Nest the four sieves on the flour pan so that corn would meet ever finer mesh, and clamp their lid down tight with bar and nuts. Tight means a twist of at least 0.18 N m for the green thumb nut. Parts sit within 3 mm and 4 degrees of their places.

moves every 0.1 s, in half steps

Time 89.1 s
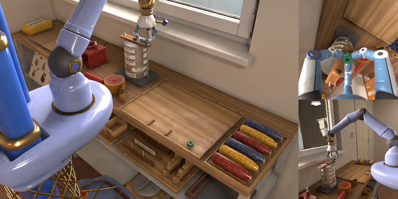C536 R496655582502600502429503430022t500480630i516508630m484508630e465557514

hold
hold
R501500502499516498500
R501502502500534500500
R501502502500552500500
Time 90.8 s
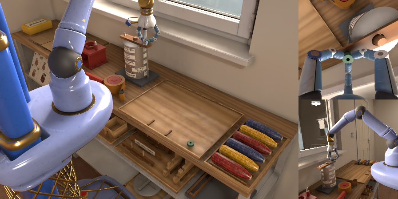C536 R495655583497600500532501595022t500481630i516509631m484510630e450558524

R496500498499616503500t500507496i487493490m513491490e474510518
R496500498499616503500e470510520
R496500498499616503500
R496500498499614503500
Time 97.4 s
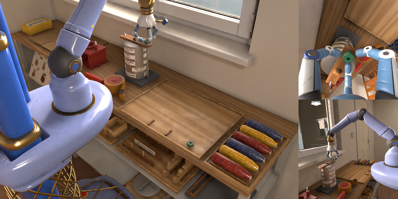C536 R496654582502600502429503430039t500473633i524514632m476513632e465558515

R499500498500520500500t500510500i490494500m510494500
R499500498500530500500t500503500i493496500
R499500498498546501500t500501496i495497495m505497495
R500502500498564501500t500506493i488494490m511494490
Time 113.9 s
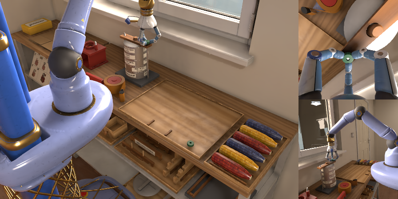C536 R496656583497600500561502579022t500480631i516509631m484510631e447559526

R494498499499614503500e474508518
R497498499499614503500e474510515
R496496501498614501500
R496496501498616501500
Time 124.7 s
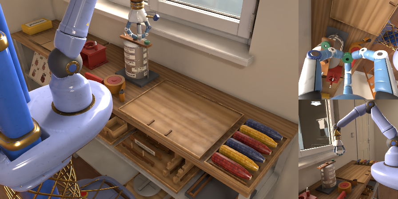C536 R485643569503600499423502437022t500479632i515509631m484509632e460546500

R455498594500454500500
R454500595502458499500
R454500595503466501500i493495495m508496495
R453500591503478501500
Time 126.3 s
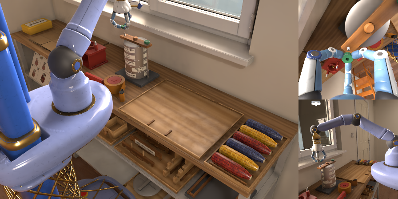C536 R466647609503600501451503413022t500479632i516508631m484509632e459569529

R503510498
R503510498
R502510496
R502510496
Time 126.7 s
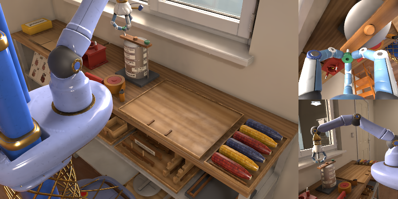C536 R467649608503600501451503413022t500479632i516508631m484509632e459569529

R502510499
R501510502
R501510502
R500510500
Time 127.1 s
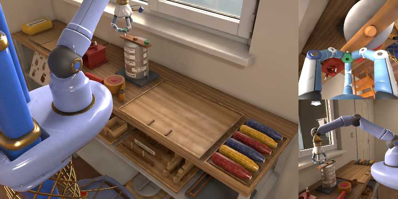C536 R467652608503600501451503413022t500479632i516508631m484509632e460570530

R500510500
R500510500
R499512498
R500498500t500507496i490496495m508494496
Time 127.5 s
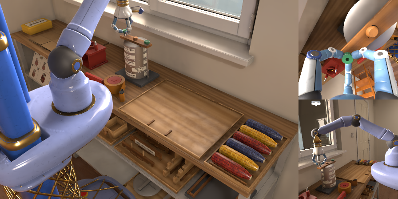C536 R467653608503600502450503413022t500479632i516508631m485508630e460570530

Rm507495497
hold
Ri491495495
hold
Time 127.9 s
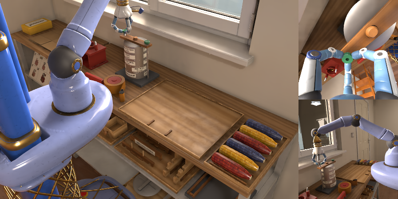C536 R467653608503600501451503413022t500479632i515509631m484508631e460570530

hold
R499502498
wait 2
R500504500
hold
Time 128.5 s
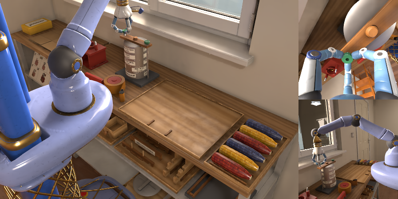C536 R467653608503600501451503413022t500479631i515509631m484508631e460570530

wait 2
R500502500
R500500500
R502500499
R501498497
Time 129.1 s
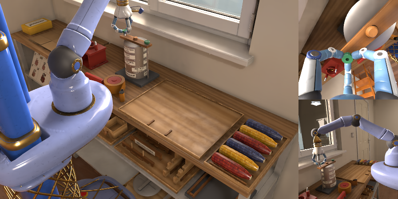C536 R467653608503600501451503413022t500479631i515509631m484508631e460570530

R499498498
R497502499
hold
R500504500i492495495
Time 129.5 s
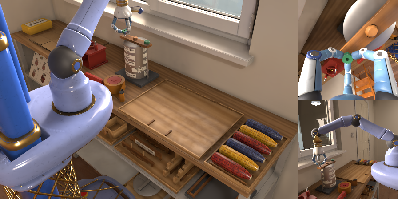C536 R466653608503600501451503413022t500479631i515509631m484508632e460570530

R500504500
R502504499
R502504499
R500504500
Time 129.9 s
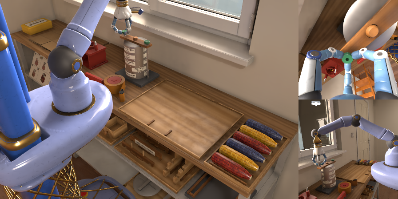C536 R466654608503600501451503413022t500479631i515509631m484508632e460570530

hold
R502502499
R502504499
R500504500
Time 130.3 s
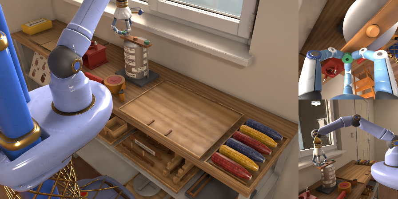C536 R466655608503600501451503413022t500479631i515509631m484508632e460570530

R500504500t500506496i493495496m509495494
R502504499
R500506500
Rt500507496i492494495m510495494
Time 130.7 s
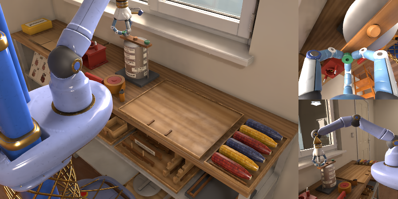C536 R466655608503600501451503413022t500479631i515509631m484508631e460571530

R502506499t500508496i491494494m511494494
Ri490493494
Rm511494493
R500504500
hold
R500500500
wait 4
R501500502500516500500t500510495i488492492m513493492
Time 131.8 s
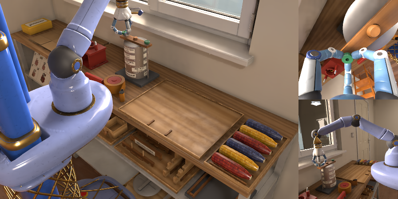C536 R466655608503600501449503414021t500479631i515508631m484508631e460571530

R501500502500534500500t500511494i486491491m515492491
R501500502500550500500t500511494i486492490m515491490
R502500499500568500500i485492490
R502500499500590500500
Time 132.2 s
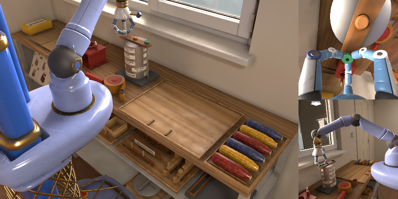C536 R466655608503600500416503445021t500480631i515508631m485509631e458570531

R502500499500608500500
R502500499500614500500
R502500499500614500500
R503500498500614500500
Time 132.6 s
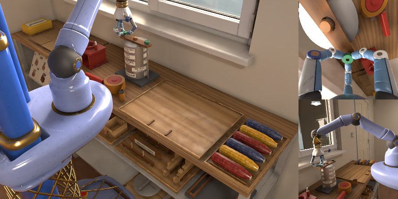C536 R465655609502600498404503529021t500480631i515508631m484509631e453569532

R502500496500614500500
R502500496500616500500
R502500496500616500500
R501500497500616500500
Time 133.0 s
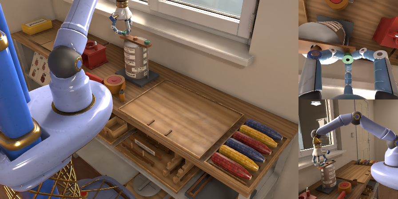C536 R465655609500600497462503592021t500481631i515509631m485509631e448568533

R499500496500616500500
R501500494500616500500
R501500494500614500500m515489488
R499500496500614500500
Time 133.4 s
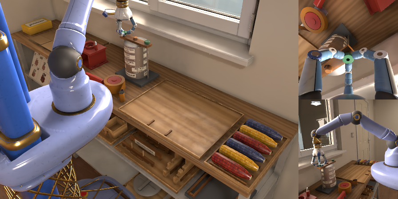C536 R466655609498600499548502588021t500481631i516509631m485509631e443568534

R499500496500616500500
R499498496500616500500
R499498496500614500500
R499500496500614500500e470504506
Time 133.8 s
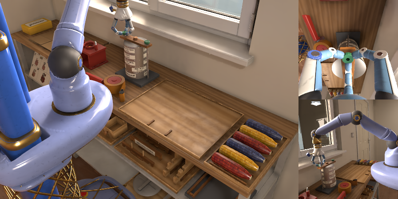C536 R466655609497600501596502529021t500480631i516509631m485509631e439569536

R498500497502614499500
R498498497502616499500
R496498498501616502500
R497498499500614500500
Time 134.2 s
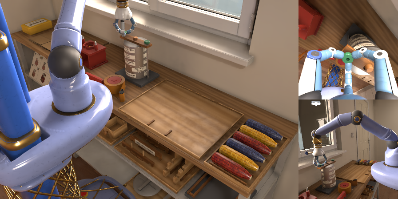C536 R467655609499600503576503435021t500480631i516508631m485509631e433570537

R497498499500614500500
R497498499500614500500
R497498499500616500500
R499498498500616500500
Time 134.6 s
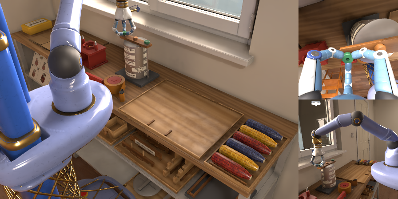C536 R466655608502600503497503400021t500480631i516508631m485509631e429573539

R499498498500606500500
R500498500500566500500
hold
Ri484492489m514490489
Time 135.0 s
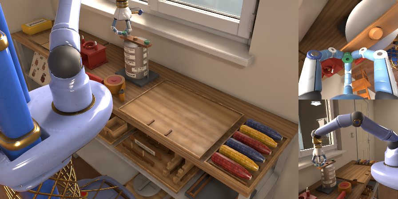C536 R466655608503600502459503409021t500480631i516508631m485508631e426574540

R500498500500500500500
hold
Rt500508495i488494492m511493492
R500498500500496500500t500503499i496498498m504497498
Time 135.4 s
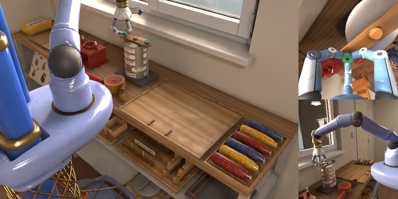C536 R466655608503600502459503409021t500480631i515509631m484508631e426574540

R500498500500490500500t500499500i500500501m500500501
R500498500500482500500t500499500i501500500m499500500
R500498500500470500500t500498499i501500499m499501499
R500500500500454500500t500498499i502501499m499501499
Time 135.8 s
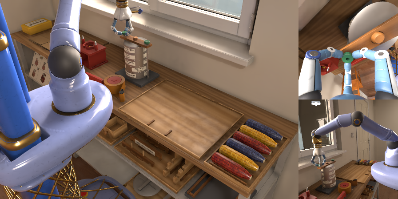C536 R466655608502600502476503403026t500477632i517510632m482509632e427573539

R500500500500436500500t500495500i506503500m495504500
R501498502500412500500t500493501i508504500m493505500
R500500500500394500500t500496501e512494496
R499500498500386500500i503502501m497502501
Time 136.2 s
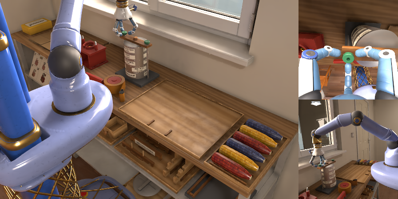C536 R466655609500600503546503411040t500471632i525514632m476514632e430572539

R499498498500386500500
R502498499500386500500
R503500501500384500500
R500498500500386500500
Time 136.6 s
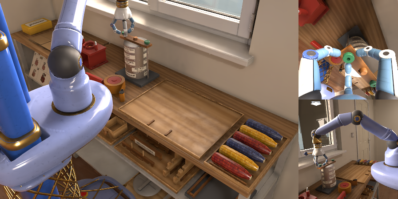C536 R466655609498600502595502469041t500472632i525514633m475514633e434570537

R500498500500386500500
R500500500500386500500
R502500499500386500500
R502498499500386500500
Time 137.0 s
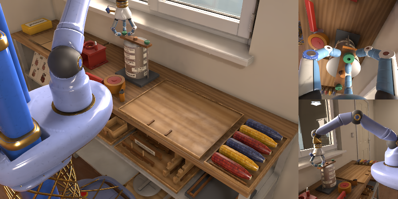C536 R466655609497600500578502563041t500472632i525514633m476514633e439568535

R500498500500384500500
R500500500498384501500
R500500500498384501500
R500500500500386500500
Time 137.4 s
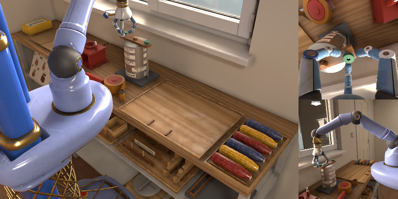C536 R466655609498600498500502600041t500472632i525514633m476514633e445568534

R500500500500386500500
R502500499500386500500
R502500499500386500500
R499498498500384500500
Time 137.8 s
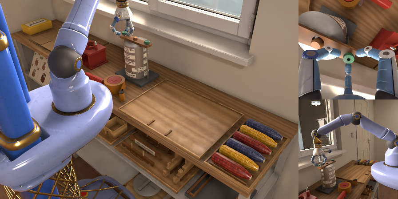C536 R466655608501600497423502563041t500472632i525514633m476514633e450568532

R497498499500384500500
R500500500500386500500e515504497
R502500499500386500500
R500500500500386500500
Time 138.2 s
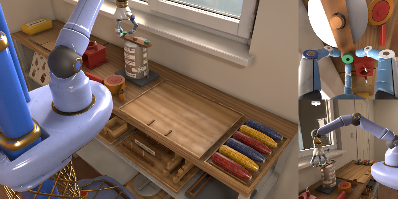C536 R466655608503600498400502491041t500472632i525514633m476514633e454569531

R500500500500384500500
R500500500500386500500
R499498498502394499500
R500498500502434499500
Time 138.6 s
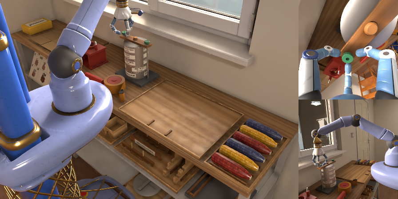C536 R466654608503600502447503415041t500472632i525514633m476514633e459570530

R500498500500478500500
R500500500
hold
Rt500504501i497498500m503498500
R498500501500504500500t500510501i492495500m508496500
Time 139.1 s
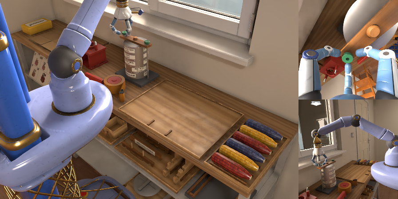C536 R466654608503600502450503413040t500472633i524514633m476514633e460571530

R498500501500510500500t500513500i489494500m511494500
R498500501500518500500t500511499i489494499m511494499
R499500498500530500500t500498498i499499498m501499498
R499500498500548500500t500502495i493496493m506496493
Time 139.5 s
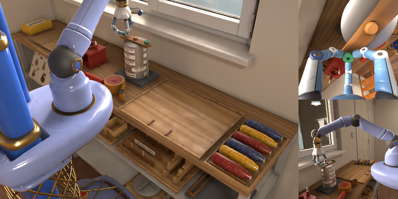C536 R466654609503600501439503421024t500480634i517510634m483510634e459570530

R500500500500564500500t500508492i487493488m512492489
R500498500500586500500t500512492i484492488m515491488
R500496500500606500500t500510494m514492490
R500496500500614500500i486492490
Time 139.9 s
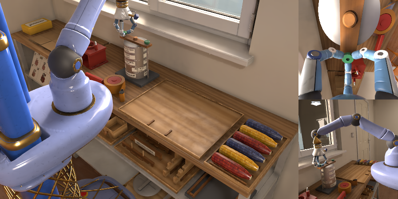C536 R466655608503600499403503474022t500480631i516509631m484509631e455569531

R501496497500616500500
R501496497500614500500
R501496497500614500500
R501496497500616500500
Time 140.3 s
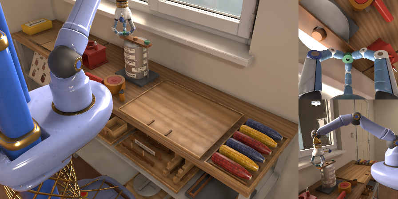C536 R465655609501600497419503558022t500480631i516509631m484509631e451568532

R501496497500616500500
R501496497500614500500
R499496498500614500500
R498496497500616500500
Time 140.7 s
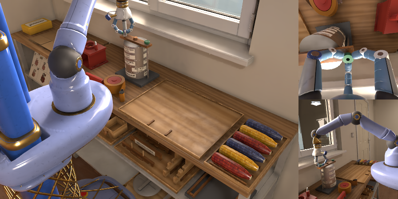C536 R466655609499600497483502599022t500480631i516509631m484509631e446568534

R498496497500616500500
R498496497500614500500
R499496498500614500500m513491490
R499496498500616500500
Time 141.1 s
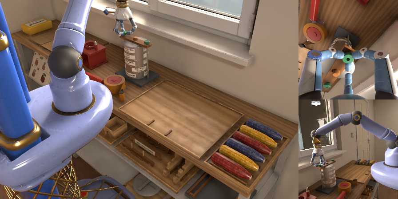C536 R466655609497600499574503567022t500480631i516509631m484509631e441569535

R497496499502614499500e468502507
R496496498502614499500
R496496498500616500500
R497498499500616500500
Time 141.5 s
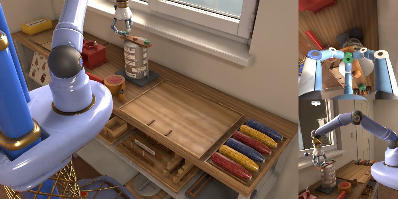C536 R466655609498600502600502496022t500481631i516509631m484509631e435570537

R497496499502614499500
R497496499500614500500
R497498499500616500500
R497498499500614500500
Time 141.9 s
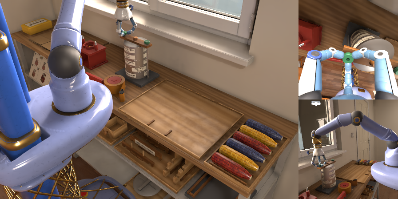C536 R467655609500600503550503413022t500481631i516509631m484509631e431572538

R497498499500614500500
R497498499500616500500
R497498499500608500500
R497498499500566500500t500509495i487491490m513491490
